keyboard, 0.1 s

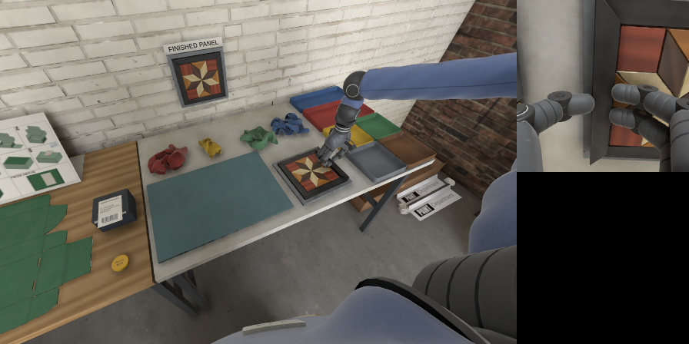R 322 699 689, -1 100 1, -89 0 -45, 17, tips 0 -21 159, 15 19 161, -15 19 161. Camera 1536, 0 74 67, 100 0 0

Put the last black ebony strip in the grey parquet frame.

> a1 x15
